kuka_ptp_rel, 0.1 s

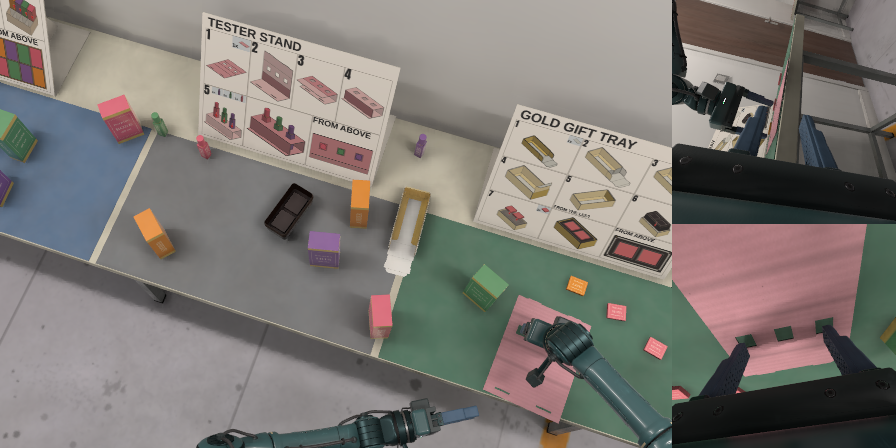R joints 86 12 -108 69 -100 63 -119, 576 -43 25, 25 0 -97, -3 100 0, 87. L joints 5 43 -58 104 33 20 85, 375 42 0, 60 -80 0, 0 0 -100, 39. Torso joints 379. Base. Camera 140 222 1445, 31 15 -94, 43 -90 0

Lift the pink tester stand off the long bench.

; hold
